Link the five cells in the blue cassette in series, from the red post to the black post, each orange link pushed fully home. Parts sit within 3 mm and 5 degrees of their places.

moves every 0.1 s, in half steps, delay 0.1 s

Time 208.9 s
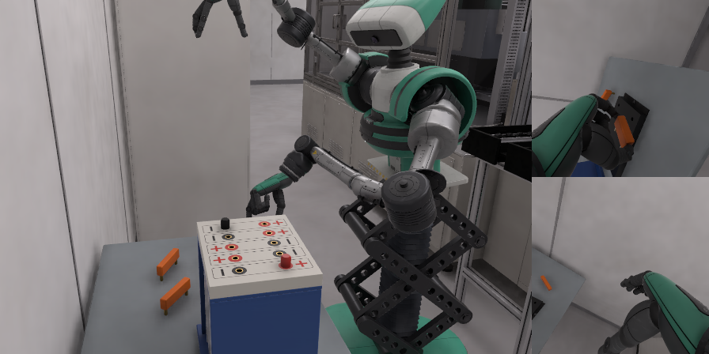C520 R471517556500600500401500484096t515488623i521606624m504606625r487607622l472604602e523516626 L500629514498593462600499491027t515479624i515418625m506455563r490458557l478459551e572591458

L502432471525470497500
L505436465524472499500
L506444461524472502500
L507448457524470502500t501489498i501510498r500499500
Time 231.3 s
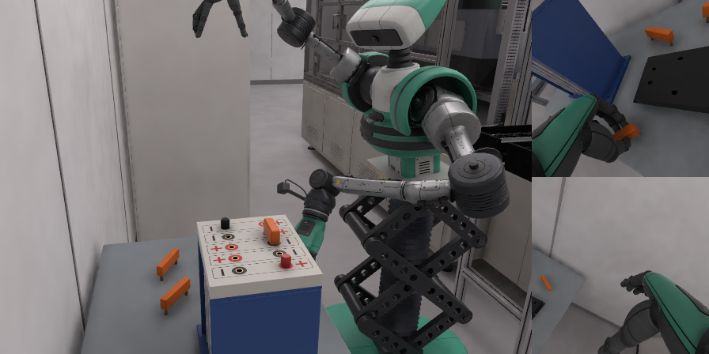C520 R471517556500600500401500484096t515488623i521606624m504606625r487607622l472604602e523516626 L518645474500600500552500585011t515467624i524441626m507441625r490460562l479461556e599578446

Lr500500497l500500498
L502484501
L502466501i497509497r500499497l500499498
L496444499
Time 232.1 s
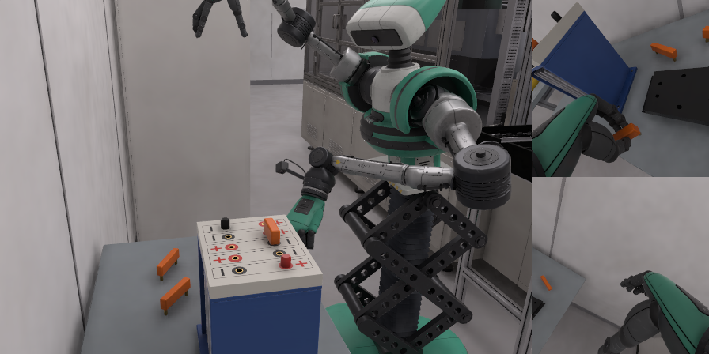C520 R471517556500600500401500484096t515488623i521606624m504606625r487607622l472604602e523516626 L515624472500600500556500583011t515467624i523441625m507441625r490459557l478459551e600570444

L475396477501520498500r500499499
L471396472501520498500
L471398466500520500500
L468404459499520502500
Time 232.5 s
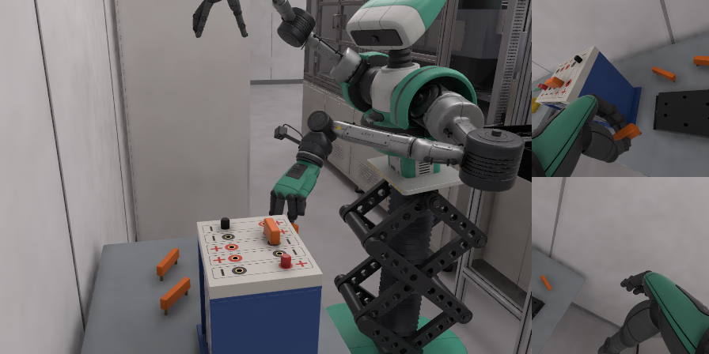C520 R471517556500600500401500484096t515488623i521606624m504606625r487607622l472604602e523516626 L510605468500600501566499575011t515467624i523441625m507441625r490458556l478459551e601563443

L465408454500522500500e494488498
L464416448500522500500e484494500
L469420442500522500500e484500500
L472430436500524500500e484504500
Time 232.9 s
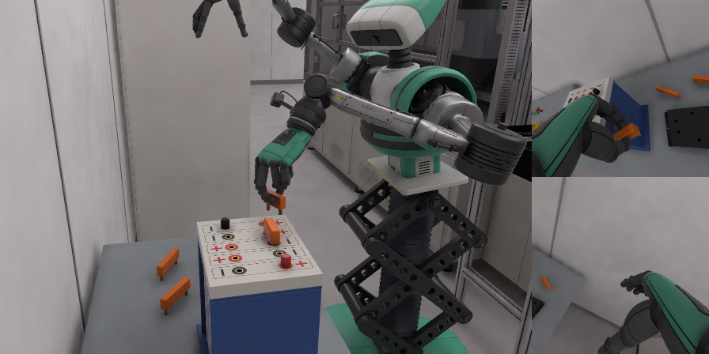C520 R471517556500600500401500484096t515488623i521606624m504606625r487607622l472604602e523516626 L503586457501600500577499564011t515467624i523441625m507441625r490458556l478459551e598562443

L473438428500524503500e480508502
L473446415500522503500e478506503
L478454403499522502500
L482468398499522502500
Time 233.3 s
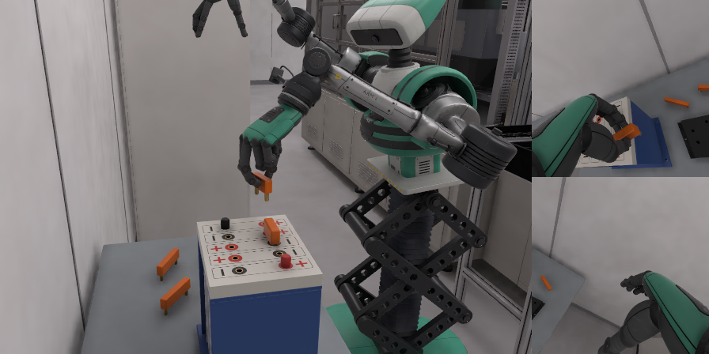C520 R471517556500600500401500484096t515488623i521606624m504606625r487607622l472604602e523515626 L497573441500600501587499549011t515467624i523441625m507441625r490458556l478459551e593564444

L483482397497522500500
L481498395497520500500
L481508395499518502500
L483518402499518502500m498511495r500499499
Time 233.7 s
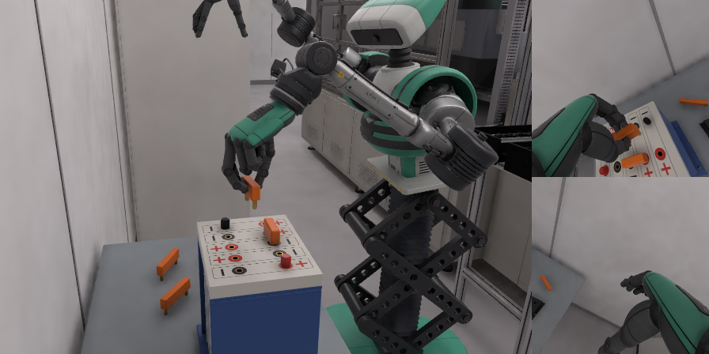C520 R471517556500600500401500484096t515488623i521606624m504606625r487607622l472604602e523515626 L492571416500600502594499533011t515467624i523441625m507441625r490458556l478459551e584565446

L486522412497516500500
L491526431497512500500
L496528448497508500500
L501530467497504500500
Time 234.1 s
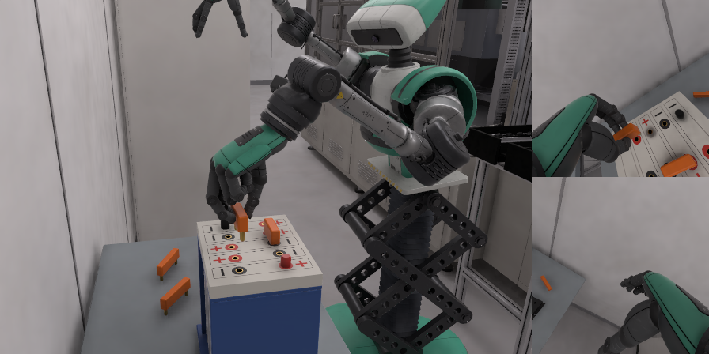C520 R471517556500600500401500484096t515488623i521606624m504606625r487607622l472604602e523515626 L490576400500600502597499524011t515467624i523441625m505442625r490457556l478459551e575563448

L500528484
L501520496
hold
hold
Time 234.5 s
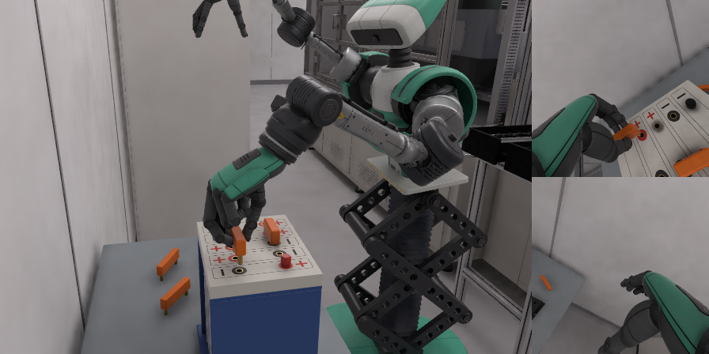C520 R471517556500600500401500484096t515488623i521606624m504606625r487607622l472604602e523515626 L490581398500600501597500523011t515467624i523441625m505442625r490457556l478459551e575564448

hold
hold
L501504498500504500500
L500510497498508499500
L497512498497508500500
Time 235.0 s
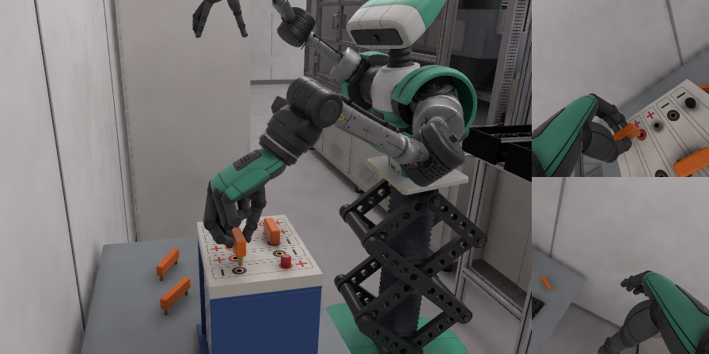C520 R471517556500600500401500484096t515488623i521606624m504606625r487607622l472604602e523515626 L490581398500600500598500521011t515467624i523441625m505442625r490457556l478459551e575564448

L497512500
L500512500
L501512498
L501518498501500498500t501480493i499509497m500509496
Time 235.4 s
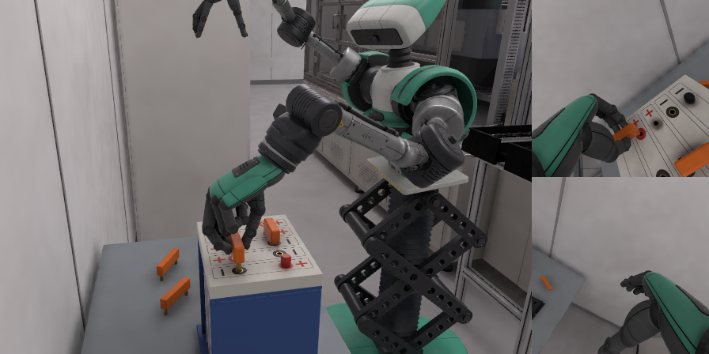C520 R471517556500600500401500484096t515488623i521606624m504606625r487607622l472604602e523515626 L490583398499600499598501519010t515467624i523441625m505442625r490457556l478459551e575565448

L501522498
L498502499500500500500
L500502497501500498500
hold
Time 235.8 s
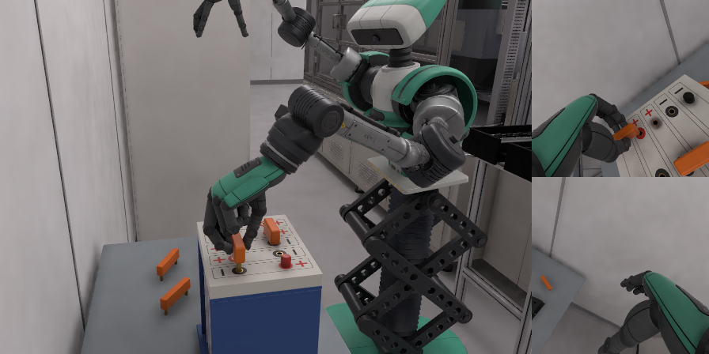C520 R471517556500600500401500484096t515488623i521606624m504606625r487607622l472604602e523516626 L490583398499600499598501519011t515467624i523441625m506442625r490457556l478459551e575565448

hold
hold
hold
hold
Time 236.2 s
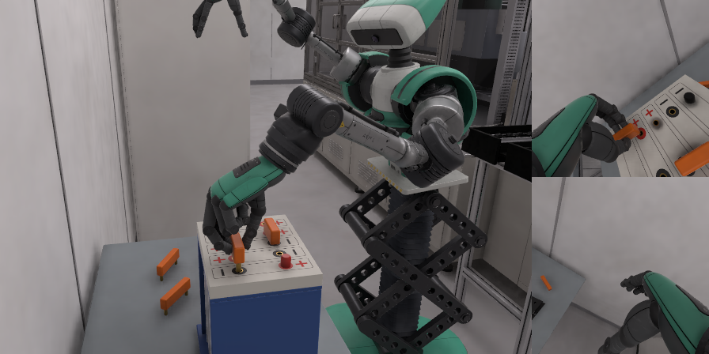C520 R471517556500600500401500484096t515488623i521606624m504606625r487607622l472604602e523515626 L490583398499600500598501519011t515467624i523441625m506442625r490457556l478459551e575565448

L500502500
L502500501
L500498503
L500498503498498499500
L500502503
L502506501500498500500
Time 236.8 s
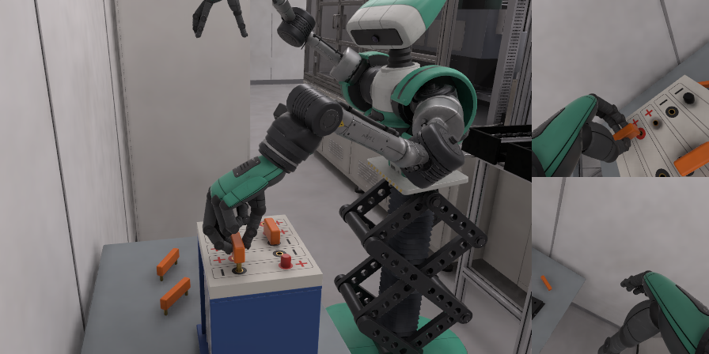C520 R471517556500600500401500484096t515488623i521606624m504606625r487607622l472604602e523515626 L490583398500600499598500519011t515467624i523441625m506442625r490457556l478459551e575565448

L503510500
L503510500
L501510498
L501510498
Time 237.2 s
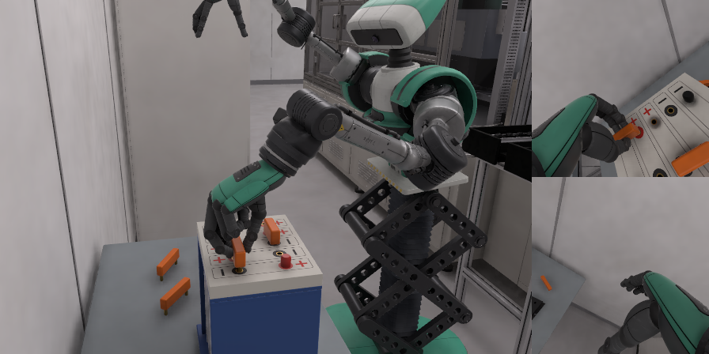C520 R471517556500600500401500484096t515488623i521606624m504606625r487607622l472604602e523515626 L490585398500600499598500520011t515467624i523441625m506441625r490457556l478459551e576566448

L500510500
L500510500
L503512500
L503514500
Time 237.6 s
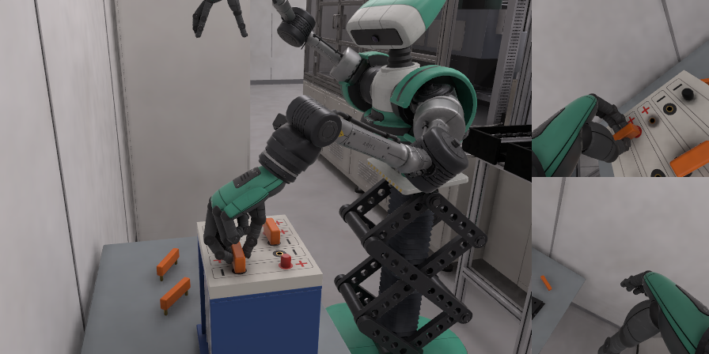C520 R471517556500600500401500484096t515488623i521606624m504606625r487607622l472604602e523515626 L490587398500600499598500520011t515467624i523441625m506442625r490457556l478459551e577567448

L501518498
L501522498
L500502497500500500500
L500500497501500498500
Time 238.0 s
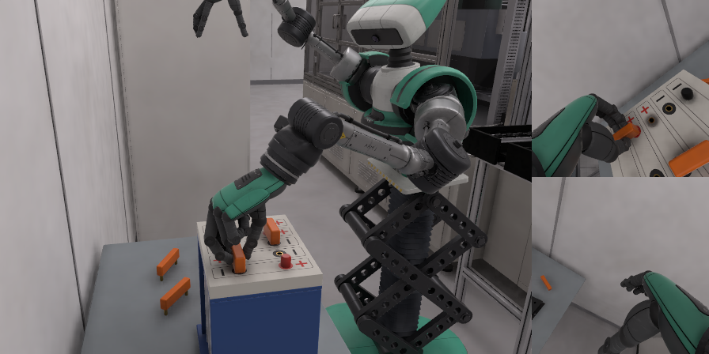C520 R471517557500600500401500484096t515488623i521606624m504606625r487607622l472604602e523516626 L490588398499600499598501520010t515466624i523441625m506441625r490457556l478459551e578568448

hold
hold
Lt500481493
hold
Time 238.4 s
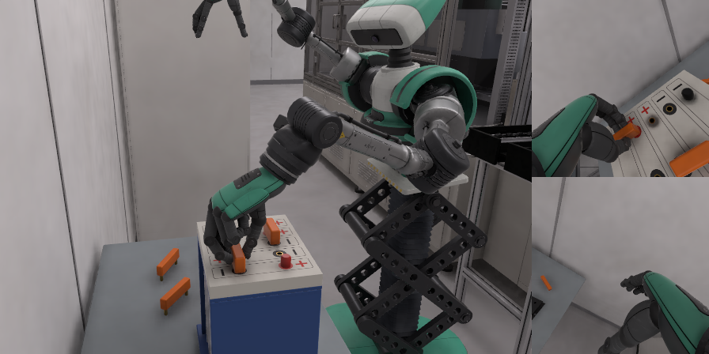C520 R471517556500600500401500484096t515488623i521606624m504606625r487607622l472604602e523515626 L490587398499600499598501520011t515467624i523441625m506441625r490457556l478459551e577567448

Lt500483494i499509497m500509496
L501504498500500497500t500492498i500504499m500504499
Lt500501500i500499500m500499500
hold
Lt500502500i499498500m500498500
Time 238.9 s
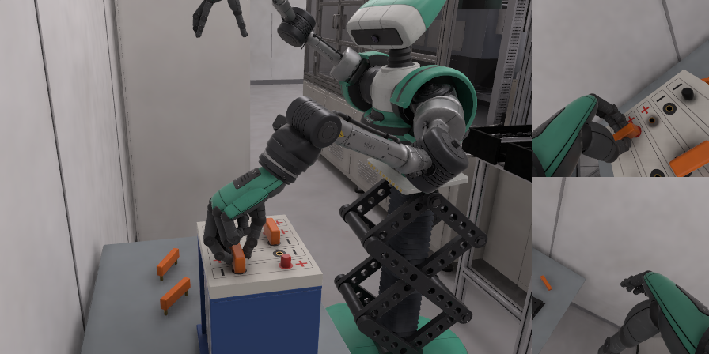C520 R471517556500600500401500484096t515488623i521606624m504606625r487607622l472604602e523515626 L490587398500600499598500520013t516468624i524440626m506440626r490457556l478459551e577567448

Lt500502500i500498500m500498500
L502498501t500504500i500496500m500496500
Lt500506500i500493500m500493500r500502504l500500503
Lt500504500r500501503l500501503
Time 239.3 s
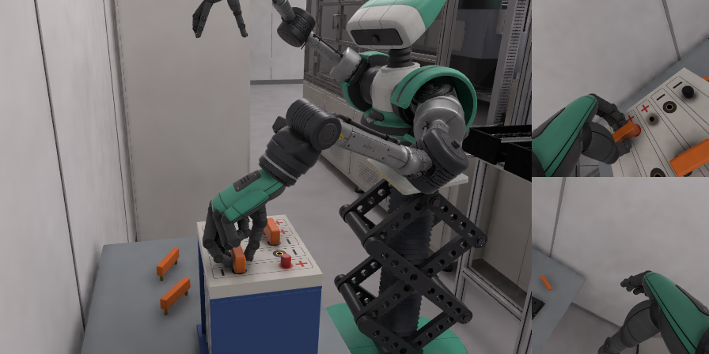C520 R471517556500600500401500484096t515488623i521606624m504606625r487607622l472604602e523515626 L490588398501600499598500520019t515471624i523436626m506437626r490457556l478459551e577567448

Lr500502507l501502506
Lt500501500r500501504l500501504
Ll500500503
Lr500500502l500500503
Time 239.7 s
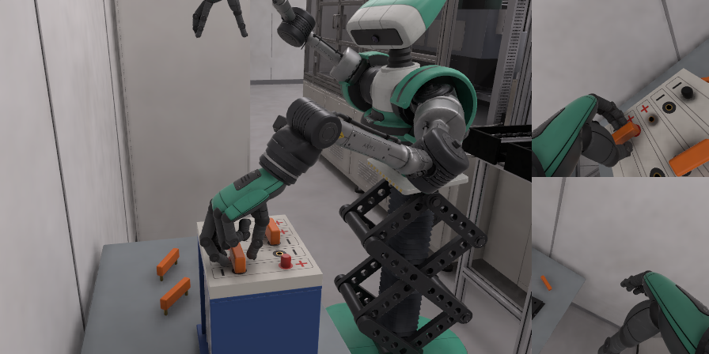C520 R471517556500600500401500484096t515488623i521606624m504606625r487607622l472604602e523515626 L490588398501600499598500520028t515475624i523431626m506432626r490460562l478460557e577567448

L499488502r500500502l500500502
L498472503r500500502
L488462518498502499500r500500502l501500501
L475462541496506499500r500500502
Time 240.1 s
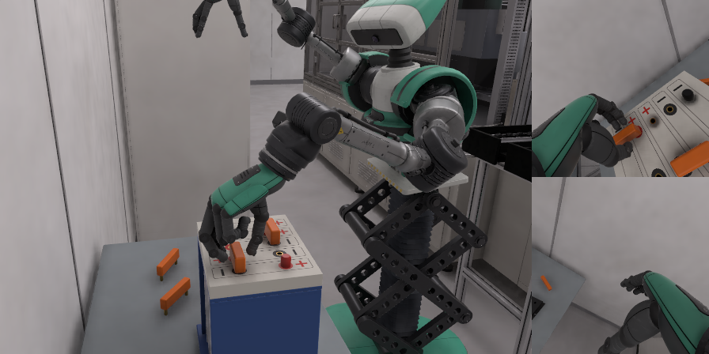C520 R471517556500600500401500484096t515488623i521606624m504606625r487607622l472604602e523515626 L489583399501600499598499520028t515475624i523431626m506432626r490460564l478460559e575566448

L460466563493512499500
L451472581490516500500
L443482587488518498500
L440496591487518497500l500501500
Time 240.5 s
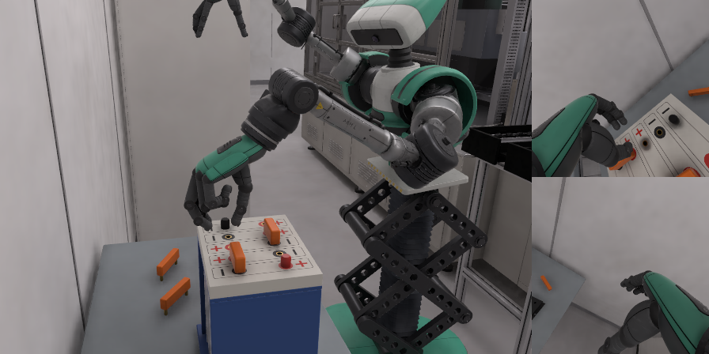C520 R471517556500600500401500484096t515488623i521606624m504606625r487607622l472604602e523515626 L479577415501600492600500509028t515475624i523431626m506432626r490460566l479460559e570566451

L441512593486520499500
L444528596484520500500
L446542593486522502500
L450552588486522502500e486526514
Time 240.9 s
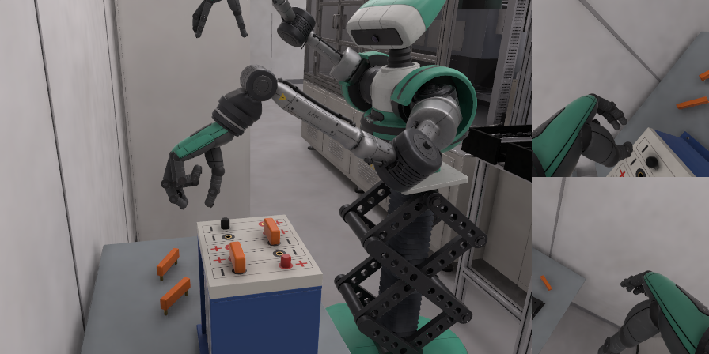C520 R471517556500600500401500484096t515488623i521606624m504606625r487607622l472604602e523515626 L467583435499598480600500494028t515475624i523431626m506432626r490460566l479461559e565571454

L458566579486522502500
L464578571486522502500
L470588560486520502500
L473592550486520504500
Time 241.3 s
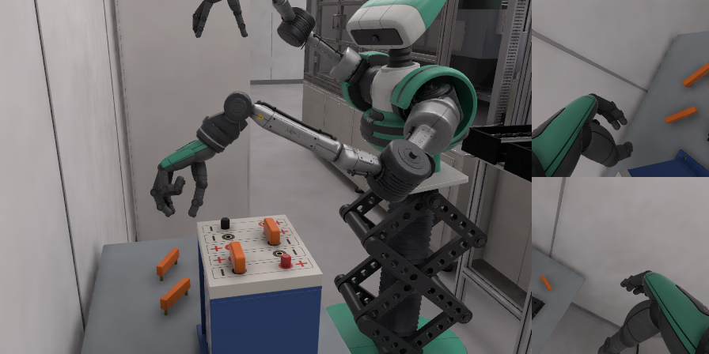C520 R471517556500600500401500484096t515488623i521606624m504606625r487607622l472604602e523515626 L458599450495595470598499479028t515475624i523431626m506432626r490460566l479461559e563578457

L479594539486520504500
L485598532486520504500
L488600524489518504500
L492606519491516505500
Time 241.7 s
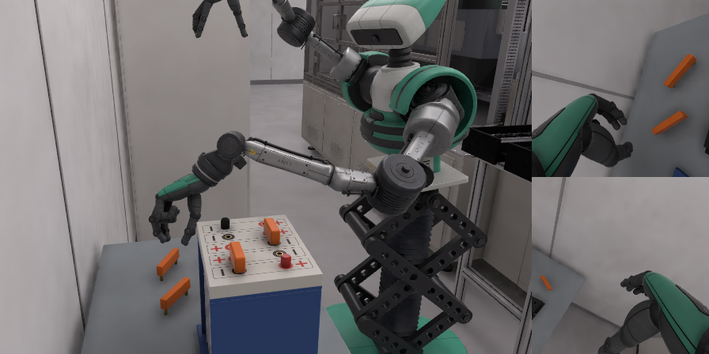C520 R471517556500600500401500484096t515488623i521606624m504606625r487607622l472604602e523515626 L455617456488592463594499466028t515475624i523431626m506432626r490460566l479461559e565586460

L494596513492512504500
L498580509
L499550504
hold
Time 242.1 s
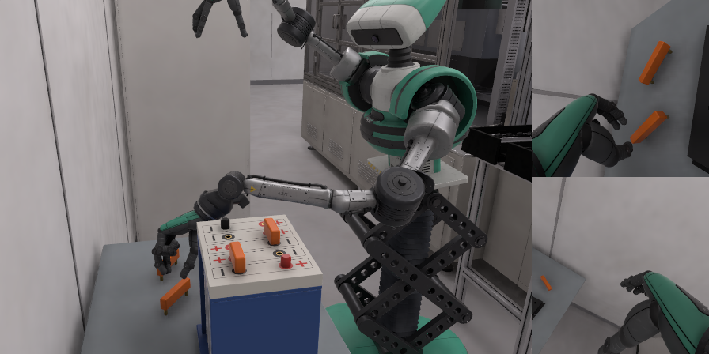C520 R471517556500600500401500484096t515488623i521606624m504606625r487607622l472604602e523515626 L453637459484590460592499460028t515475624i523431626m506432626r490460566l479461559e566592462

L502502501
hold
Lm501499500
L498504503t500504500i501496500m501496500
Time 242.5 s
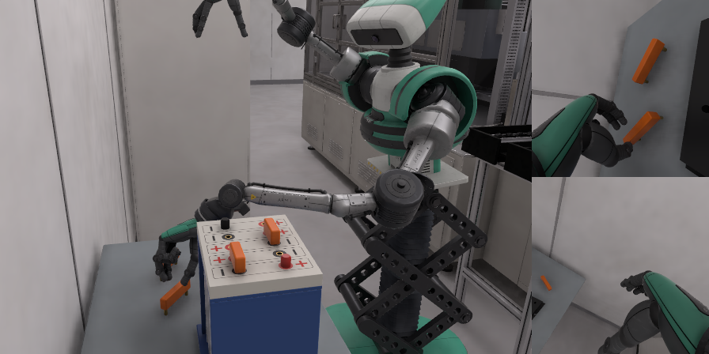C520 R471517556500600500401500484096t515488623i521606624m504606625r487607622l472604602e523515626 L453637459484590460592499460028t515475624i523431626m506432626r490460566l479461559e566592462

L495514506500498503500
L494524508
L498532506
L500532503
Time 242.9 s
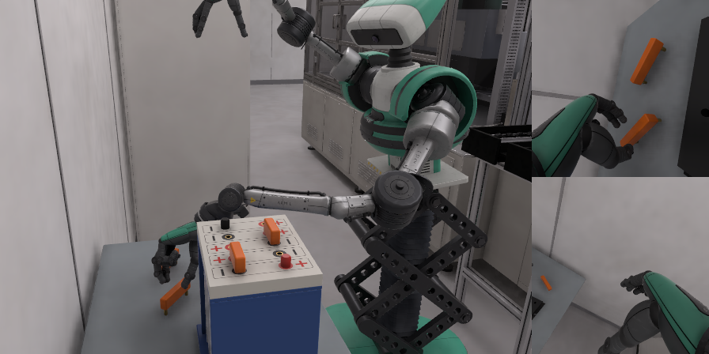C520 R471517556500600500401500484096t515488623i521606624m504606625r487607622l472604602e523515626 L452641460483590460592500461036t515478624i524428626m507428626r490460566l479461559e566594464

L502526501e500502500
L502514501
hold
L502500501
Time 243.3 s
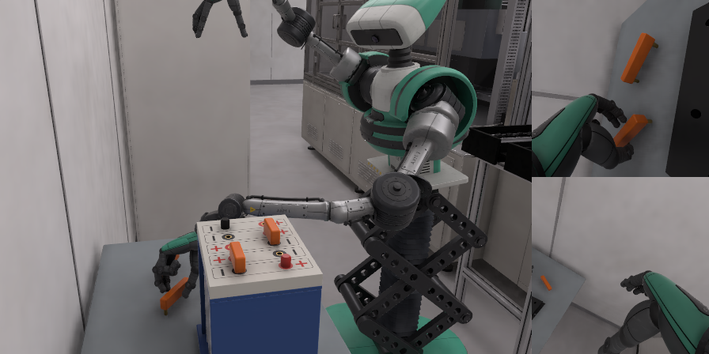C520 R471517556500600500401500484096t515488623i521606624m504606625r487607622l472604602e523516626 L453645460483590460592500461036t515479624i524427626m507428626r490460566l479461559e566594464

hold
Lt500498500i500503500m500502500
Lt500494500i500506500m500506500
Li500506500
Lt500495500i500507500m500506500
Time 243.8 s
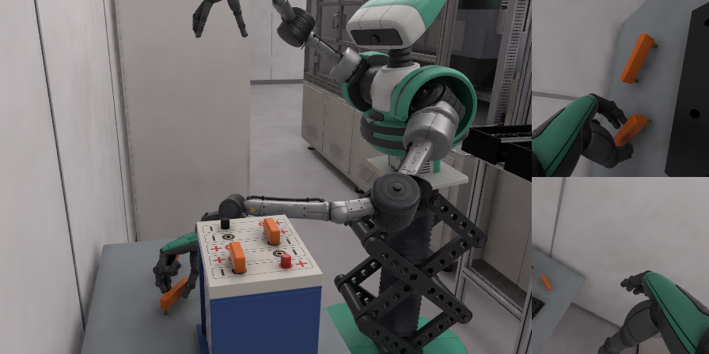C520 R471517556500600500401500484096t515488623i521606624m504606625r487607622l472604602e523516626 L453646460483590460592500461026t515474624i524433626m507433626r490460566l479461559e566595464

Lt500496500i500507500m500506500
Lt500496500i500507500m500506500
Lt500496500i499507499m500506499
Lt500496500i499507499m500507499
